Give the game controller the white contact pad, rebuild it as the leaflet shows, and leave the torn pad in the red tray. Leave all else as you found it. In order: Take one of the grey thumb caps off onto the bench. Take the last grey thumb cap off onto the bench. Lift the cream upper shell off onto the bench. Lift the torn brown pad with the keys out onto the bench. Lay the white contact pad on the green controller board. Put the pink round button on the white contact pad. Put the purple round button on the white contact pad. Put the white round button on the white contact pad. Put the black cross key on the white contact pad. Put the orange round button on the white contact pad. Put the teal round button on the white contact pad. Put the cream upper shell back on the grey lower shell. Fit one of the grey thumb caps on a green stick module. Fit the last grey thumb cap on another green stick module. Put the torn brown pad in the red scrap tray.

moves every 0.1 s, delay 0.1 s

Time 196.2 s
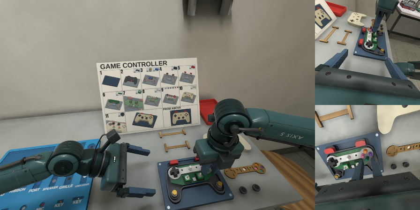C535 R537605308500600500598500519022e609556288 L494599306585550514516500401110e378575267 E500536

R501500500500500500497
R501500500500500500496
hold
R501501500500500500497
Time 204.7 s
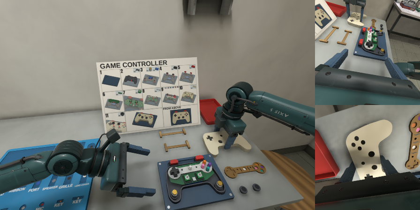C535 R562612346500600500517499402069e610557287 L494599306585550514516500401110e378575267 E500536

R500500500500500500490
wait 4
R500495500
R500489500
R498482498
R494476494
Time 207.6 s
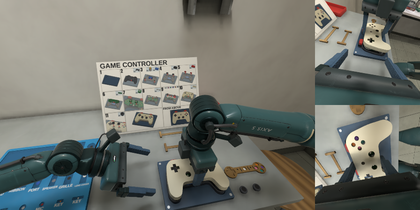C535 R523603308500600499517499401069e597557298 L494598306585550514516500401110e378575267 E500536

hold
hold
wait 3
R501501500500499500500
hold
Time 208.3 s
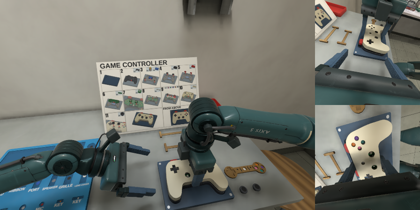C535 R523604308500600499517499402069e597558298 L494598306585550514516500401110e378575267 E500536

R500502500
R500503500
hold
hold
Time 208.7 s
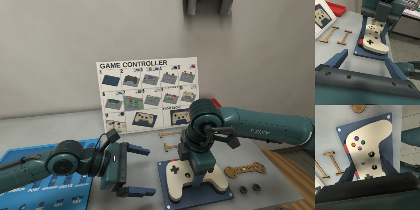C535 R523605308500600500518499402069e597558298 L494598306585550514516500401110e378575267 E500536

hold
hold
hold
hold
hold
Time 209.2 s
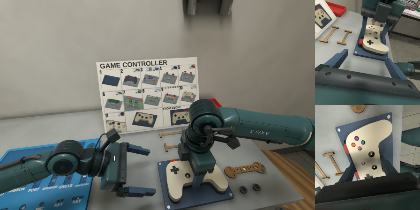C535 R523605308500600500518499402069e597558298 L494598306585550514516500401110e378575267 E500536

hold
R499501500
R499502500
hold
R500501500
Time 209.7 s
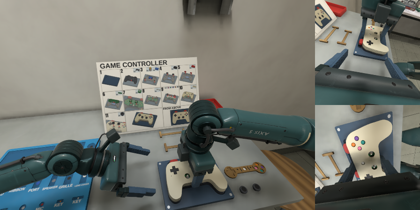C535 R523605308500600499518499402069e597558298 L494598306585550514516500401110e378575267 E500536

R500501501
hold
hold
hold
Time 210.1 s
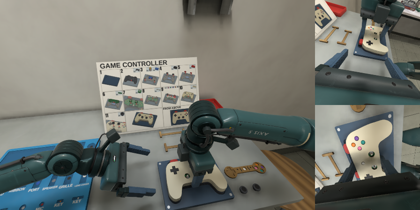C535 R523606309500600499518499402069e597559298 L494598306585550514516500401110e378575267 E500536

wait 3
R499501500
hold
R500501500
R500502501
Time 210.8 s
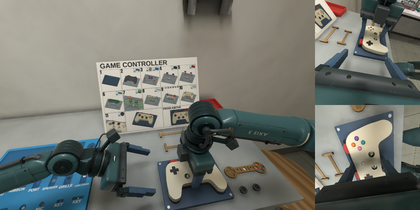C535 R523606309501600499518499402069e597559298 L494598306585550514516500401110e378575267 E500536

hold
R500503501
R499504501
R499505501
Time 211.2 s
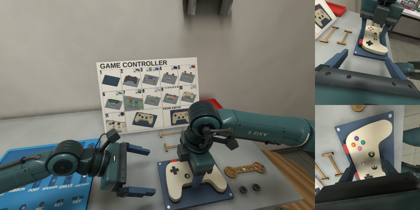C535 R523606309500600499518499402069e597559298 L494598306585550514516501401110e378575267 E500536

R499506501 L500500501
R499506501
R499507501
hold
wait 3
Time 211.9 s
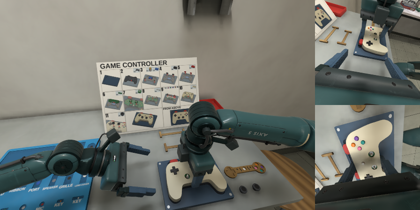C535 R523607309500600500518499402069e597559298 L494598306585550514516501401110e378575267 E500536

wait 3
R499505500
R499504500
R499503500
R498501500
R498499500
hold
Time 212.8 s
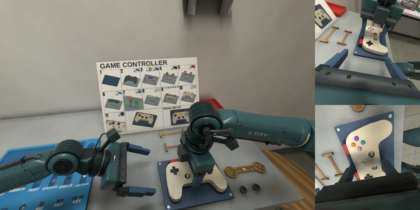C535 R523606309500600500518499402069e597559298 L494598306585550514516500401110e378575267 E500536

R498498500
hold
hold
hold
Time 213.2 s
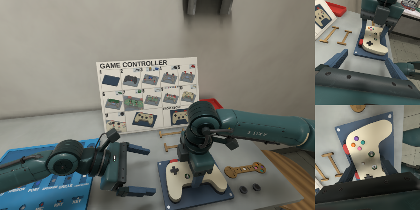C535 R523606309501600499518499402069e596559298 L494598306585550514516500401110e378574267 E500536

hold
hold
R498498501
R498497501
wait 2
R499498500
hold
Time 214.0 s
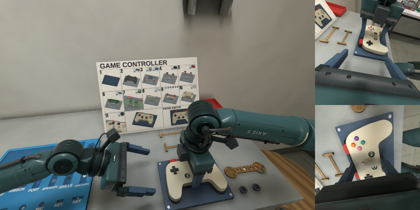C535 R523606309502600499518499402069e596559298 L494598306585550514516500401110e378575267 E500536

hold
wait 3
R499500500
R499502500
R499503500
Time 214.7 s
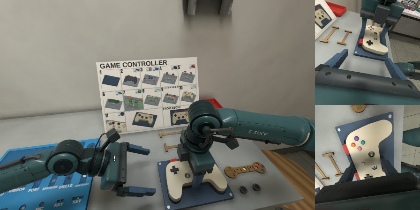C535 R523606309501600500518499402069e597559298 L494598306585550514516500401110e378575267 E500536

R499503499
hold
hold
R499502499500500500515
hold
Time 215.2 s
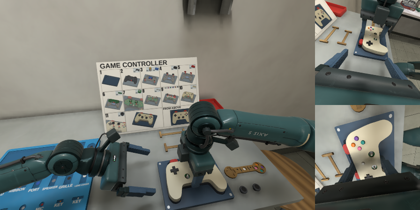C535 R523606309500600500518500402069e597559298 L494598306585550514516500401110e378575267 E500536

hold
hold
hold
hold
R500496501
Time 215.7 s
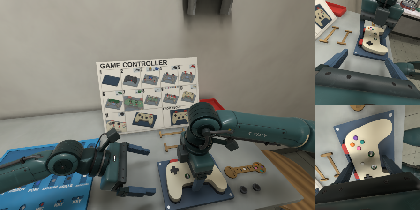C535 R523607309500600500518500402084e597559298 L494598306585550514516500401110e378575267 E500536

R499492500
R499488500
R501485499
R507483498
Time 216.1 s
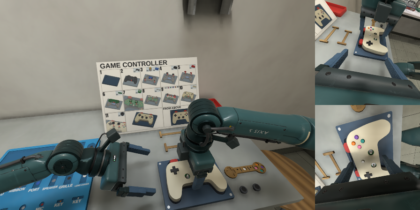C535 R523604309500600500518500402084e597558298 L494598306585550514516500401110e378575267 E500536

R516484496500500500485
R529490493
R539498490500501500474
R545502488
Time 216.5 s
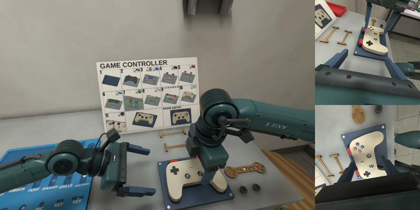C535 R530597307500600500518500402069e603554294 L494598306585550514516500401110e378575267 E500536

R547504487500500500475
R548505486
R545506486499500500491
R533512490
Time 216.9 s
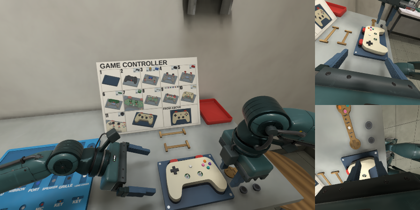C535 R551599301500600500517500402035e621553275 L494598306585550514516500401110e378575267 E500536

R519518496
R508517499500500499500
R503514500
R500511499
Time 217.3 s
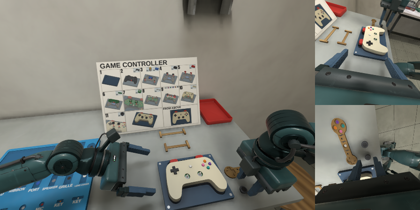C535 R561605298500600500517500402034e627552263 L494598306585550514516500401110e378575267 E500536

R499508499
R499504499
hold
hold
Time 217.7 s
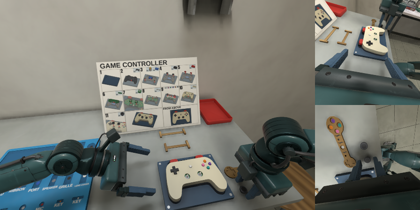C535 R560609298500600500517499402034e627553263 L494598306585550514516500401110e378575267 E500536

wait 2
R500501500
R500503500
R501505500
R501506501
R500506500
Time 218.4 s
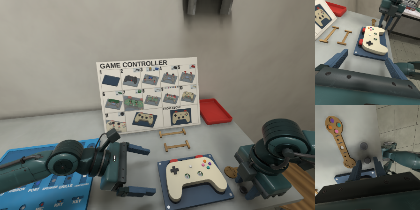C535 R561610298500600500517500402034e627554263 L494598306585550514516500401110e378575267 E500536

R500504500
R500502500
hold
hold
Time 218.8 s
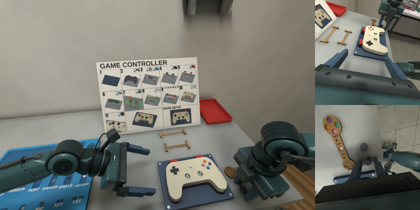C535 R561612298500600500517500402034e627554262 L494598306585550514516500401110e378575267 E500536

hold
R500500500500500500492
hold
hold
R500500500500500500492
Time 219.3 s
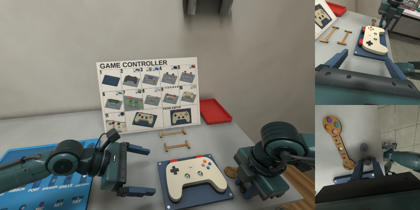C535 R561612298500600500517500402026e627554262 L494598306585550514516500401110e378575267 E500536

hold
R500500500500500500492
hold
hold
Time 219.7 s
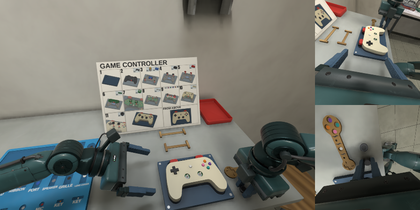C535 R561612298500600500517500402019e627554262 L494598306585550514516500401110e378575267 E500536

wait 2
R500495500e501494500
R500488500
R497479500
R491473501
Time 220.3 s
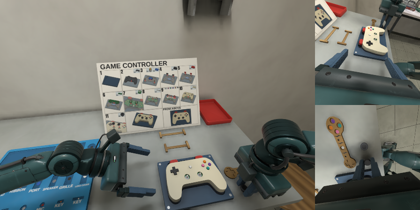C535 R561609298500600500517500401019e627553263 L494599306585550514516500401110e378575267 E500536

R483473502
R475478503
R466485505
R460491507
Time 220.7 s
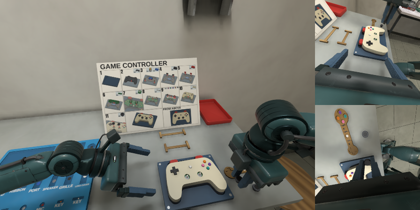C535 R552598299500600500517500402019e623552271 L494599306585550514516500401110e378575267 E500536

R458495507e466502543
R457497506
R457498508
R459499508
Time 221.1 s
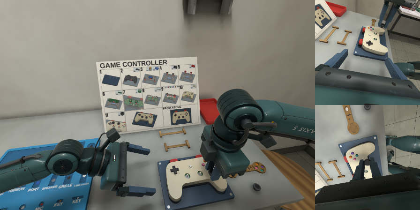C535 R530595303501600499517499402019e604552294 L494598306585550514516500401110e378574267 E500536

R467503505
R477506502
R489508501
R497508500
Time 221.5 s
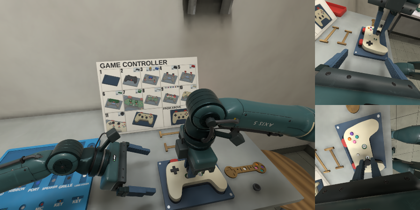C535 R520597304501600500517500402019e594554301 L494598306585550514516500401110e378574267 E500536

R500506500
R500504501
R500502501
hold
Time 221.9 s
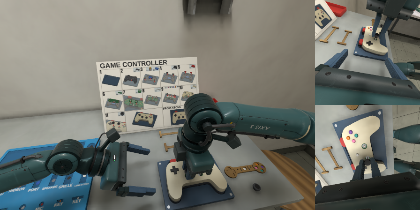C535 R520599304500600500517500402019e594555300 L494598306585550514516500401110e378574267 E500536

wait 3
R500501500
R499502499
R499502499
R500502499
hold
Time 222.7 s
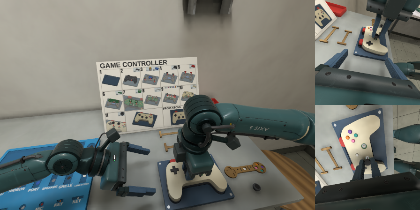C535 R519600304500600500517500402019e594556300 L494598306585550514516500401110e378574267 E500536

R500501500
hold
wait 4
R500501500
R500502499
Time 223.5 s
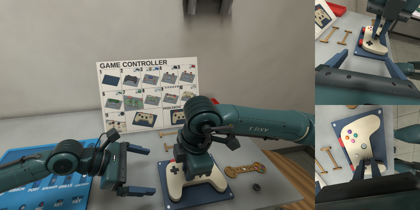C535 R520600304500600500517500402019e594556300 L494598306585550514516500401110e378574267 E500536

R500502500
R500503500
R500504500
hold
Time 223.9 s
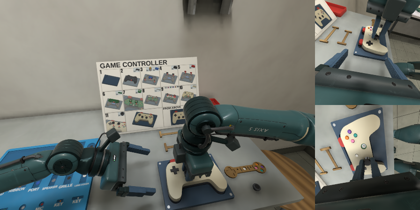C535 R519600304500600500517500402019e594556300 L494598306585550514516501401110e378574267 E500536

R501505500
hold
R501506500
hold
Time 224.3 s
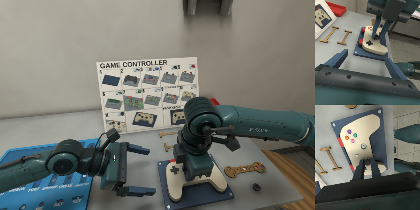C535 R520600304500600500517500402019e594556300 L494598306585550514516501401110e378575267 E500536

hold
hold
hold
hold
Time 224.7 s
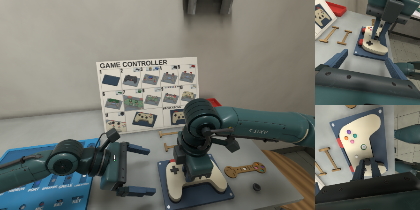C535 R520602304500600500517500402019e594557300 L494598306585550514516500401110e378574267 E500536

hold
R500502500
hold
R499503500
R499504500
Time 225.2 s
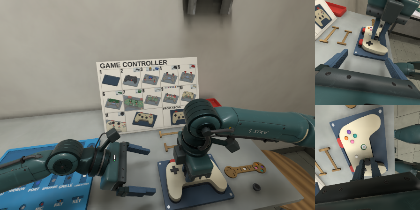C535 R520602304500600500517500402019e594557300 L494598306585550514516501401110e378574267 E500536

R500505500
hold
hold
hold
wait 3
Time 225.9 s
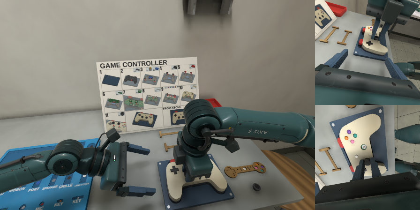C535 R520602304500600500517500402019e594557300 L494598306585550514516501401110e378575267 E500536

hold
R500503500
R500502500
R500500500
R500499500
R500498499
R500497500
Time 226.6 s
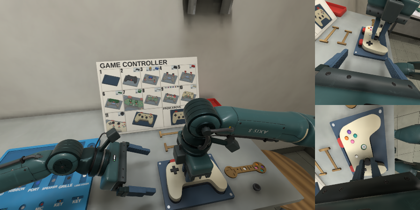C535 R520601304500600500517500402019e594557300 L494598306585550514516500401110e378574267 E500536

hold
R500499500
hold
R500499500
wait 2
R500500500
R500501500
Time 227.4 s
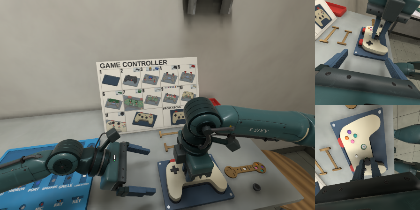C535 R520601304500600500517500402019e594556300 L494598306585550514516500401110e378574267 E500536

R500502500
R500503500
R500504500
R500503500
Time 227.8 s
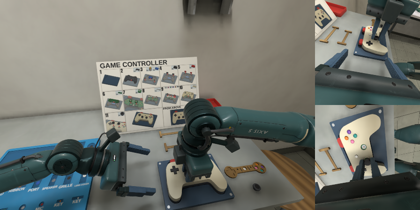C535 R520602304500600500517500402019e594557300 L494598306585550514516500401110e378574267 E500536

R500504500
R500505500
hold
hold
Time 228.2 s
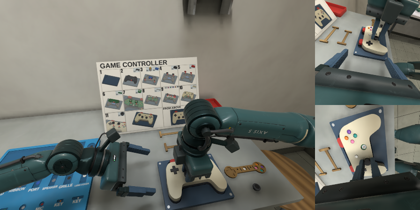C535 R520602304500600500517500402019e594557300 L494598306585550514516501401110e378575267 E500536

hold
R500503500
R500501500500500500514
hold
R501500500
hold
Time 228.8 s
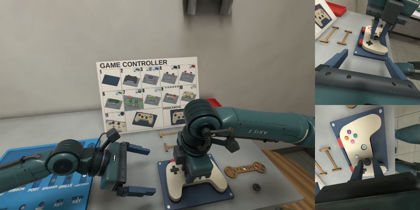C535 R520602304500600500517500402031e594557300 L494598306585550514516500401110e378574267 E500536

R500499500
hold
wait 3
R500497500
R500492499
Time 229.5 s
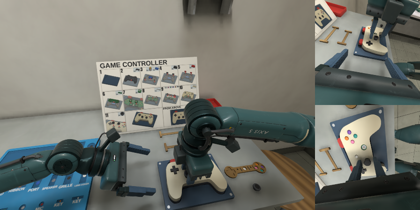C535 R520602304500600500517500402033e594557300 L494598306585550514516500401110e378574267 E500536

R499489499
R501489500
R513490500
R528492499
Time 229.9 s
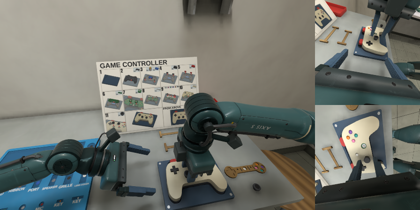C535 R520598304500600500517500402033e594555300 L494598306585550514516500401110e378574267 E500536

R539498498
R544503497
R547505496
R547504495
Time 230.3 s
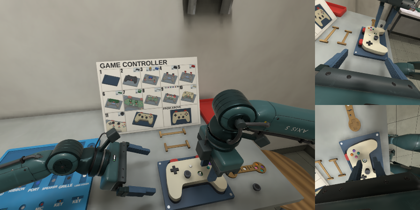C535 R536596303500600500517500402033e609553290 L494598306585550514516500401110e378574267 E500536

R547504494
R547504495
R545506496
R541508497
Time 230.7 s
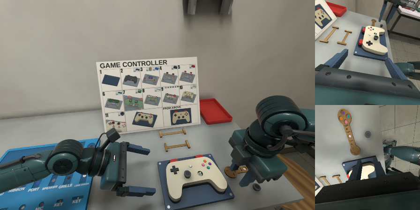C535 R557598301500600500517500402033e624551269 L494598306585550514516500401110e378574267 E500536

R532512499
R521515500
R511516500
R504514500
